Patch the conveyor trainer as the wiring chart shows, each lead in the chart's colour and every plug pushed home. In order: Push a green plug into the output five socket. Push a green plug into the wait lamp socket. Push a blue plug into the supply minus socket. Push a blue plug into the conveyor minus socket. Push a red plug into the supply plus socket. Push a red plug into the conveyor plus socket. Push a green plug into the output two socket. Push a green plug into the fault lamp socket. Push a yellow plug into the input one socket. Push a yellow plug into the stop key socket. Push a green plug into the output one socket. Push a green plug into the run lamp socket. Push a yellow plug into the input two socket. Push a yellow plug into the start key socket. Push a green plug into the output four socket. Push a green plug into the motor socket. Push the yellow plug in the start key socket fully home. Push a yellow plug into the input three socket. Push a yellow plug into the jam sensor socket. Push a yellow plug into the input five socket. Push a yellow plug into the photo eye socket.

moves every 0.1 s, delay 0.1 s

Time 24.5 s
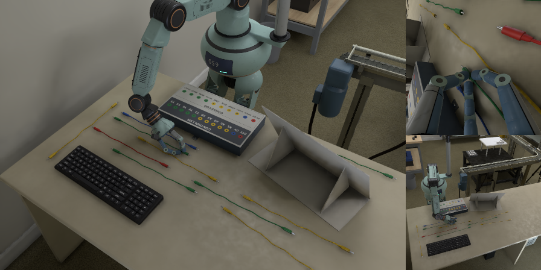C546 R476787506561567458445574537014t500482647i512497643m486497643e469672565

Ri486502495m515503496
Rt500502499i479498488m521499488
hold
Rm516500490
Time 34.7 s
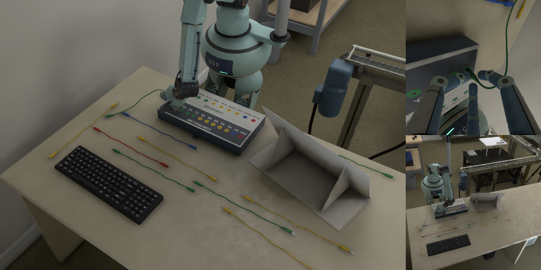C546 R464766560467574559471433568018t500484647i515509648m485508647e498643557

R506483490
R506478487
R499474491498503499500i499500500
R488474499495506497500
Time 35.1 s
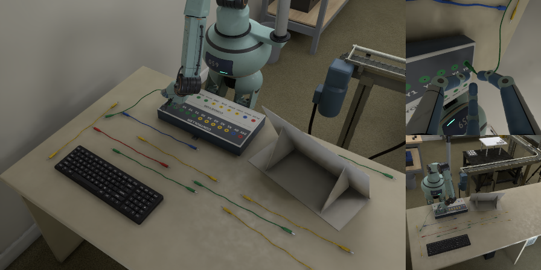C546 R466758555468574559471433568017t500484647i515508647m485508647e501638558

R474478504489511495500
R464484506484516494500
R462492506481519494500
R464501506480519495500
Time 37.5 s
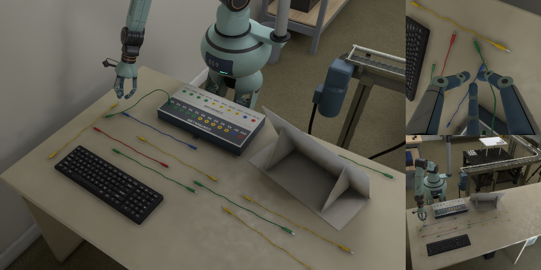C546 R413762563473591468557542571016t500484647i514508647m485508647e466628598

R491506501496505503500
R489507502495506504500
R487509503495507505500
R487512503494507506500
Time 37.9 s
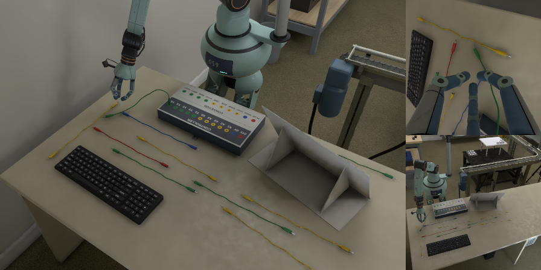C546 R409764564467588465560548563016t500484647i514508647m485508647e464630598

R489516502495507506500
R492520502496506505500
R496520501
R499517501499501501500
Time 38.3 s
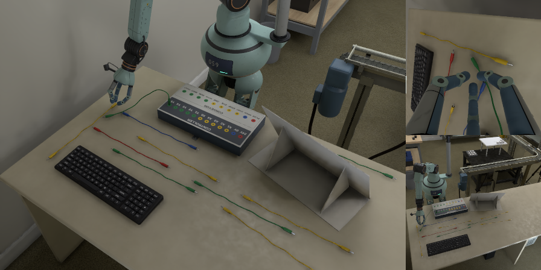C546 R405771564458583463562557555016t500484647i514508647m485508647e459638597

R500510500
hold
hold
hold
R498504497500502500500
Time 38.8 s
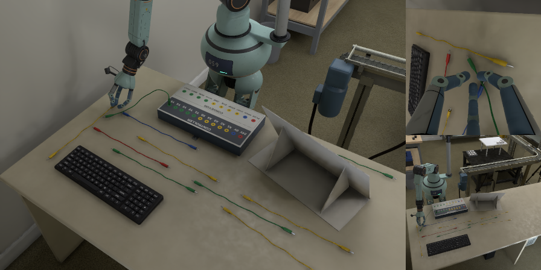C546 R405775564457582462562557554016t500484647i514508647m485508647e457642596

R496509495500503500500
R494514492500504501500
R491515490500504501500
R490514490
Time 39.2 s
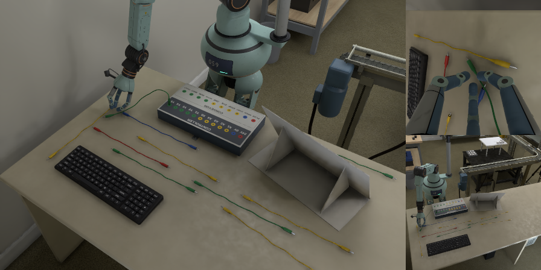C546 R403778562455582464564557551016t500484647i514508647m485508647e456645594

R491512492500501500500
R495511496
R498510498
R500510500
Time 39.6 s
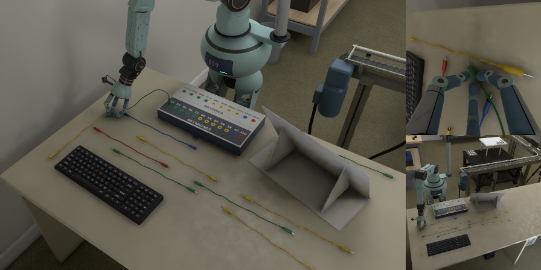C546 R399784559454582465565557550016t500484647i514508647m485508647e455651591

R500513500
R499514500i502505502m499505502
R499515499i503507503m498507503
R499515499t500501499i504508504m497508504
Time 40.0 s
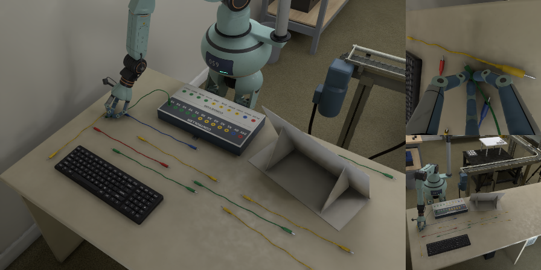C546 R400786559454581464564558550011t500483647i512501644m488501644e454654591

Ri505510505m495509505
Ri506511505m496513505
Rt500504499i507513506m495515506
Ri487500496m513500496
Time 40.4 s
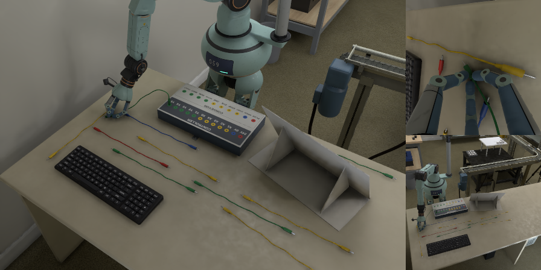C546 R400786559453581464564559550012t500481647i512499643m488500643e454654591

Ri480496488m520496488
Rm519496488
hold
Rm516499490
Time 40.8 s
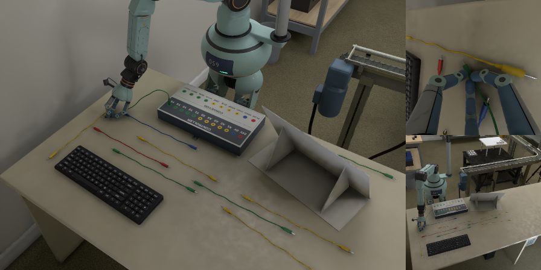C546 R400787559453581464564559550011t500479648i511497641m493496640e454655591

Rm516499489
Rm517498489
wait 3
R506498502
R515486504499502496500
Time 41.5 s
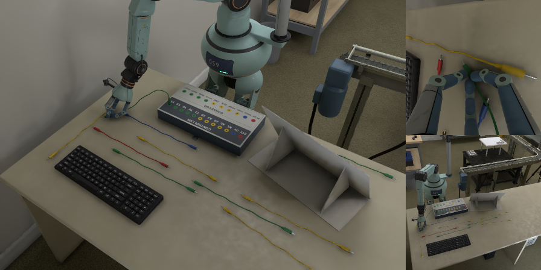C546 R400787559453581465563559550011t500479648i511497641m494495639e454655590

R527473508495505493500
R538466512491507489500t500503499i482495489m517497488
R541470513489509486500m518497487
R539476513488511484500
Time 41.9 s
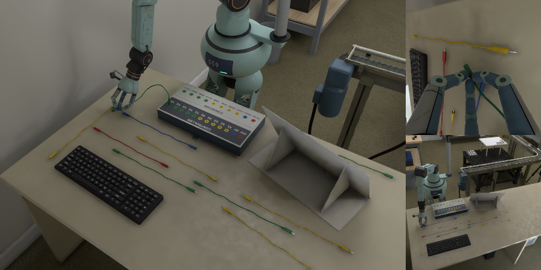C546 R413776563460583461574555539008t500481648i510499642m494496640e459639595

R538481512487512482500
R536483511488512482500
R534485511489512481500
R533486511489512480500
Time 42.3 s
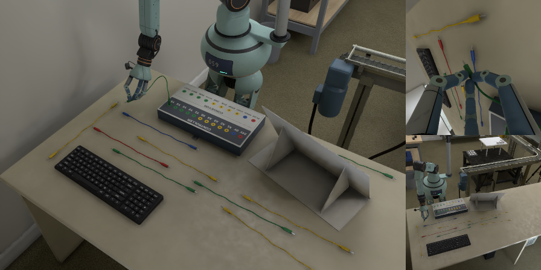C546 R427768567471583453589542519008t500481648i510499642m494496640e462632600

R532486511489512479500
R531486511491512478500
R531487511492512477500
R531487510493511477500
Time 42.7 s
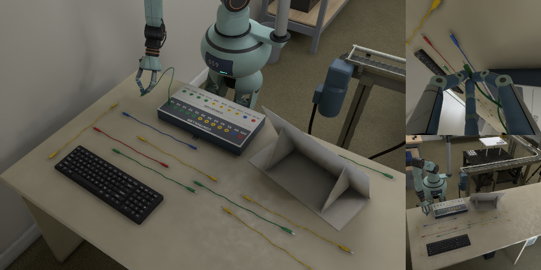C546 R442762572486582444599514497008t500481648i510499642m494496640e464626606

R532487510494511476500
R531487510496510475500
R532486510498509474500
R534486510499509474500
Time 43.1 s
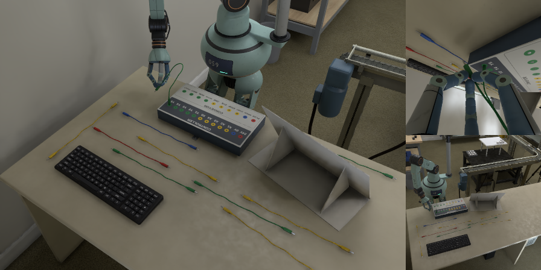C546 R456757576504579438596480480008t500481648i510499642m494496640e465622612

R536486510501508474500
R538486511503506473500
R541490510505504473500
R542497507507502473500
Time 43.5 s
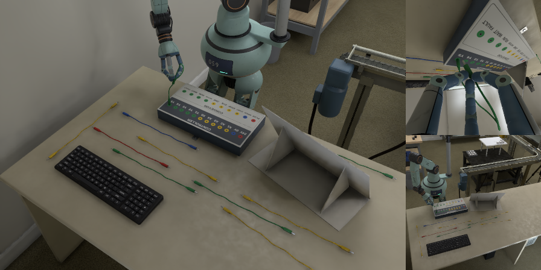C546 R472750580526574438578446469008t500481648i510500642m494496640e467619616

R530511501507498478500
R516523495506495484500
R506525493503496490500
R502519495501498496500
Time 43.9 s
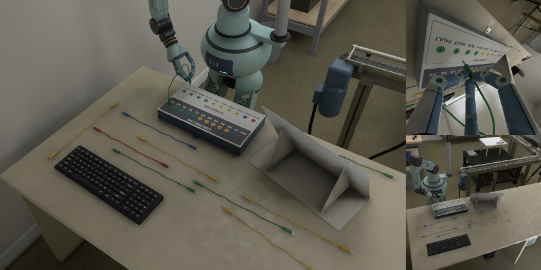C546 R485754581549568445558428463008t500481648i510500642m494496640e462626612

R501510498
R501503499
hold
hold
